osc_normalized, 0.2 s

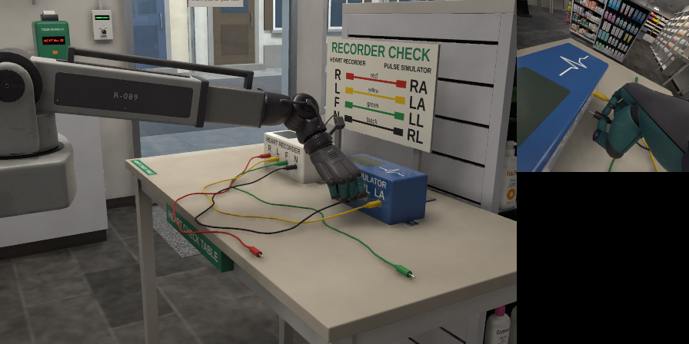R 690 -185 871, 26 0 -97, 1 -100 0, 0, tips 18 37 104, 19 59 104, 7 33 74, -8 29 67, -17 31 60. Base. Camera -12 -1136 1270, 43 86 -27, 89 -45 0

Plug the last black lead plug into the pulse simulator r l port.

[0.017, 0.007, -0.001, 0.000, 0.000, 0.000, 1.00, 0.000, 0.000, 0.000, 0.000, 0.000, 0.000, 0.000, 0.000, 0.000, 0.004, 0.003, 0.006, 0.003, -0.001, 0.011, 0.000, 0.000, 0.000]
